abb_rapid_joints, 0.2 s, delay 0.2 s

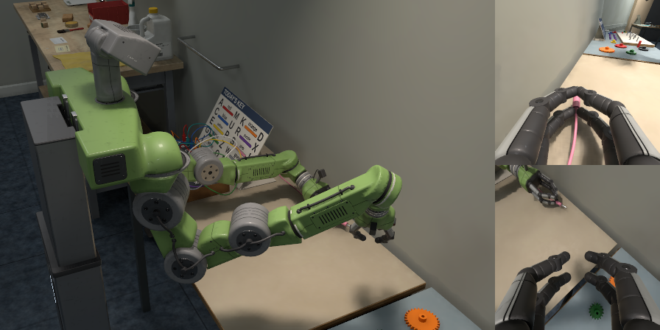R joints 30 18 90 14 92 -145 84, 585 -338 217, 34 40 -85, 76 -65 0, 21, tips 19 -18 147, 18 19 147, -18 18 147, -18 -19 147. L joints -1 33 32 20 94 -86 27, 709 -39 46, 26 -89 -36, -96 -28 1, 0, tips 18 4 146, 18 -6 147, -18 -11 147, -18 6 147. Torso joints 591. Base. Camera -211 -1219 1051, 39 78 -49, 90 -44 1
T_ROB_R: MoveAbsJ [30.0,18.2,89.5,14.0,91.6,-144.9,83.8], vmax, fine, tool0;
T_ROB_R: g_MoveTo 21.1;
T_ROB_R: Set_thumb [18.5,-18.2,147.0];
T_ROB_R: Set_index [18.4,18.9,147.0];
T_ROB_R: Set_middle [-18.4,18.4,146.6];
T_ROB_R: Set_ring [-18.4,-18.6,146.6];
T_ROB_L: MoveAbsJ [-1.1,33.1,32.3,20.2,94.1,-85.8,27.4], vmax, fine, tool0;
T_ROB_L: g_MoveTo 0.0;
T_ROB_L: Set_thumb [18.3,4.1,146.3];
T_ROB_L: Set_index [18.4,-6.1,146.8];
T_ROB_L: Set_middle [-18.4,-10.6,147.3];
T_ROB_L: Set_ring [-18.4,6.3,146.6];
Set_torso [591.0];
Set_base [0.0,0.0,0.0];

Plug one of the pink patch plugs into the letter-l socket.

T_ROB_R: MoveAbsJ [30.0,17.9,89.5,14.3,91.5,-144.8,83.6], vmax, fine, tool0;
T_ROB_R: g_MoveTo 20.7;
T_ROB_R: Set_thumb [18.5,-18.3,147.0];
T_ROB_R: Set_middle [-18.4,18.3,146.6];
T_ROB_R: Set_ring [-18.4,-19.0,146.6];
T_ROB_L: MoveAbsJ [-5.2,33.9,35.7,23.7,91.1,-86.1,36.1], vmax, fine, tool0;
T_ROB_L: Set_thumb [18.3,-10.2,138.9];
T_ROB_L: Set_index [18.4,15.6,134.8];
T_ROB_L: Set_middle [-18.4,13.4,135.3];
T_ROB_L: Set_ring [-18.4,-14.8,135.0];
Set_torso [592.5];
